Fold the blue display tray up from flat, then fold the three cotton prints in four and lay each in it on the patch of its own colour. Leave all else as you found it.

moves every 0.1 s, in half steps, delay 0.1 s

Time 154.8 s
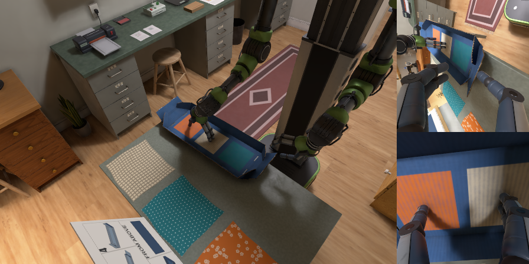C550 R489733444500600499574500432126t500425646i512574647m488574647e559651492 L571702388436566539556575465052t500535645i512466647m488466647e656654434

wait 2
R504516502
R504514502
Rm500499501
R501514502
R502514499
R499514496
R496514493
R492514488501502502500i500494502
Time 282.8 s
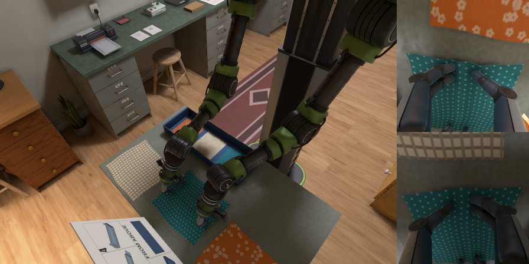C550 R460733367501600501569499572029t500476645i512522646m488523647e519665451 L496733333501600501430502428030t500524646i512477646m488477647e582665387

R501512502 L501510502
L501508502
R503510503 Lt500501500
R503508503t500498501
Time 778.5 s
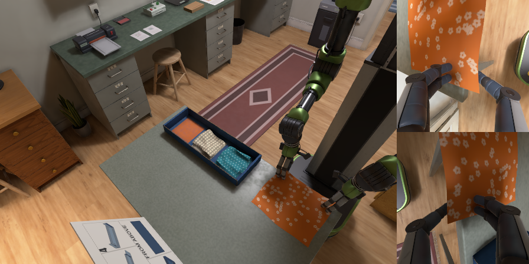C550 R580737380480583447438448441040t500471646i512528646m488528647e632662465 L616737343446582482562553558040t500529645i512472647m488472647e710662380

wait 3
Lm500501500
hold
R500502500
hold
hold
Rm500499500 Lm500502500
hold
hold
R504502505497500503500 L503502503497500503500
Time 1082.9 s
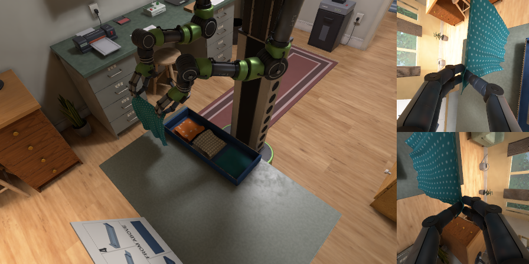C550 R421672453453567442451426454000t500493647i512506648m488504648e497641538 L452672419427563475548574546000t500506646i512495648m488495647e561641454

hold
hold
hold
hold
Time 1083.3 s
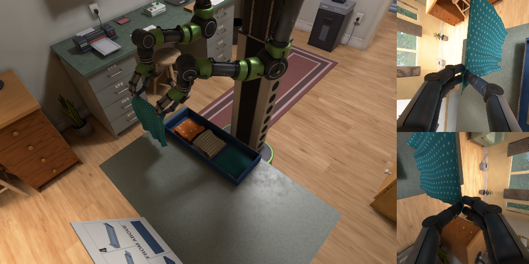C550 R420672453453567442451426454000t500493647i512506648m488504648e497641538 L452672419427563475549574546000t500506646i512495648m488495647e561641454

hold
hold
hold
hold
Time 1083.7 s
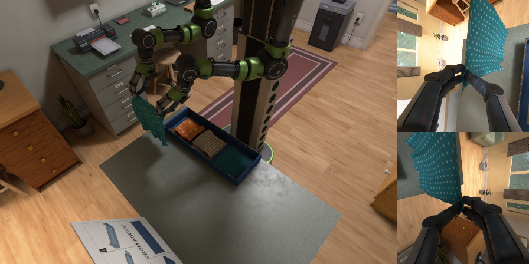C550 R421672453453567442451426454000t500493647i512506648m488504648e497641538 L452672419427563475548574546000t500506646i512495648m488495647e561641454

hold
hold
hold
hold
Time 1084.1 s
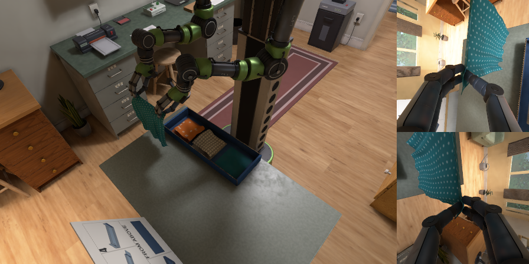C550 R420672453453567442451426454000t500493647i512506648m488504648e497641538 L452672419427563475549574546000t500506646i512495648m488495647e561641454

hold
hold
hold
hold
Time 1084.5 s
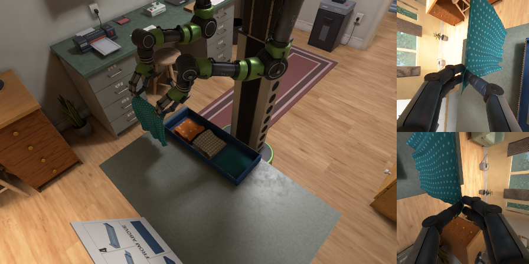C550 R420672453453567442451426454000t500493647i512506648m488504648e497641538 L452672419427563475548574546000t500506646i512495648m488495647e561641454

hold
hold
hold
hold
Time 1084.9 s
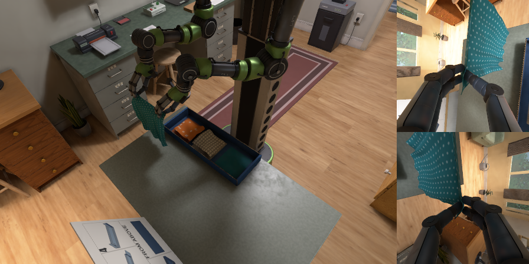C550 R420672453453567442451426454000t500493647i512506648m488504648e497641538 L452672419427563475549574546000t500506646i512495648m488495647e561641454

hold
R495500510 L504504502502498499500
R496500511502502499500 L504504505502498496500
R498500513503502497500 L504504507
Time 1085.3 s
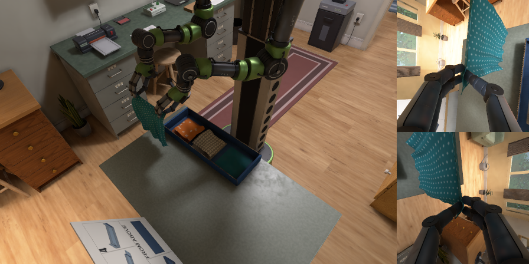C550 R421672453453567442451426454000t500493647i512506648m488504648e497641539 L452672420427564475549574546000t500506646i512495648m488495647e561641454

R498502513 L502502509502500496500
R498502510504502499500 L502502509503500497500
R498502510504502499500 L502502509503500497500
R499500508
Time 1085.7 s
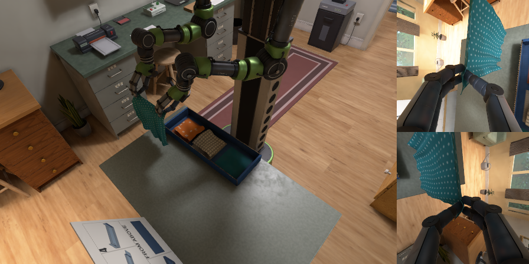C550 R421672454454568444450427453000t500493647i512506648m488504648e497641538 L452672421428565476550572547000t500506646i512495648m488495647e561641454

R498500507502502499500
L500504503
hold
hold
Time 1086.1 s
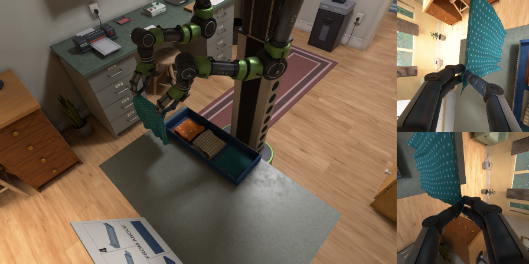C550 R422672454454569444449428452000t500493647i512506648m488504648e496641538 L452672421429566476550572548000t500506646i512495648m488495647e561641454

hold
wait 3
R497502505 L498502504
R497504505 L497504505502500499500
R500504506502502499500 L498504507
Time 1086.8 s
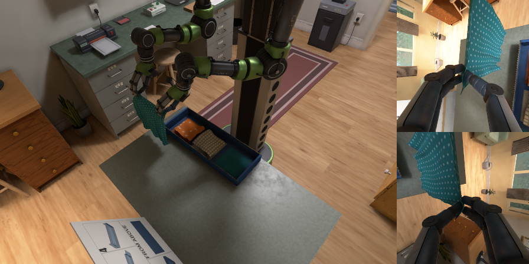C550 R422672454454569444449428452000t500493647i512506648m488504648e497641538 L452672421429566476550572548000t500506646i512495648m488495647e560641454

L496504508
R501504504 L498504510502500499500
R500504503502500499500 L496504508
L496504508502500499500
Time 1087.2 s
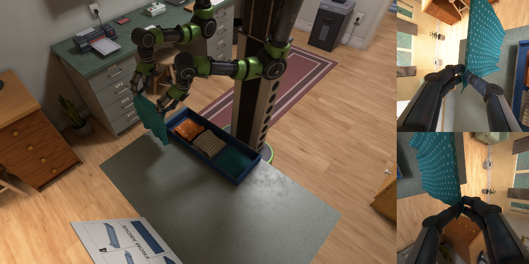C550 R422672454454570445449429452000t500493647i512505648m488504648e496641538 L452672422429567477551571548000t500506646i512495648m488495647e560641454

hold
hold
hold
hold
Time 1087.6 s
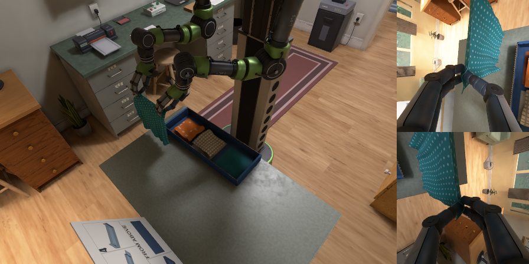C550 R422672454454570445448429452000t500493647i512505648m488504648e496641538 L452672423429567477551571549000t500506646i512495648m488495647e560641454

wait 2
R498502504
R498504504 L498504501
R494518502502500499500 L494518500502500499500
R489532499 L489532499
R481540493503500497500 L481540493502500496500
R474542488502500496500 L476540487502500496500
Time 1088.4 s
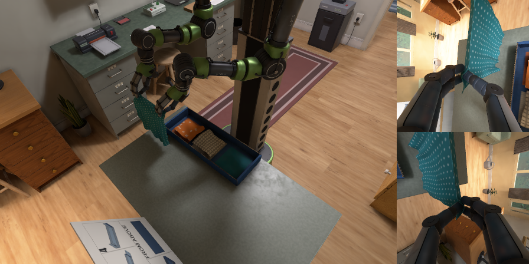C550 R421675454455571446448430451000t500493647i512505647m488504648e495641537 L451675422430567478552570549000t500506646i512495648m488495647e559640453

R468536480503500495500 L471536478503500495500
R466532476 L467532473
R463526471505500496500 L465528472505500496500
R464526470505500496500 L464526470505500496500
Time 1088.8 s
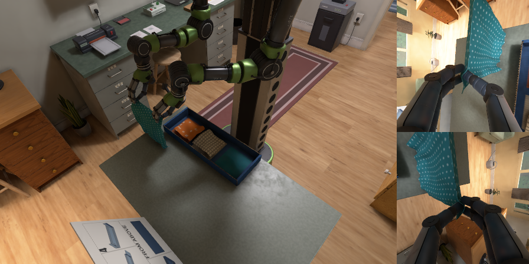C550 R416681450457573447446432450000t500493647i512505647m488504648e490641533 L445681418431570479553568550000t500506646i512495648m488495647e553639451

R464524470 L464524470
R464524470503500497500 L464522467502500496500
R464522470503500497500 L464522467502500496500
R461522470503500497500 L464522467
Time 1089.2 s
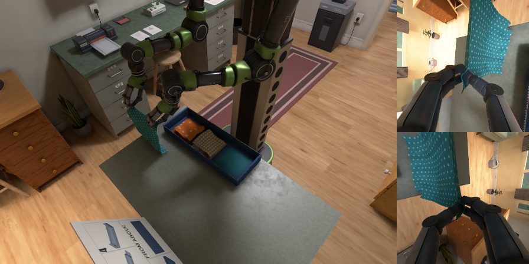C550 R411684445458575449445434449000t500493647i512505647m488504648e484639527 L441684414433571480555566552000t500506646i512495648m488495647e545637448

R461524470503500497500 L463524469503500497500
R463524469502500496500 L463524469503498497500
R464526470502500496500 L466526469503498497500
R465526472502500496500 L466526469502500496500
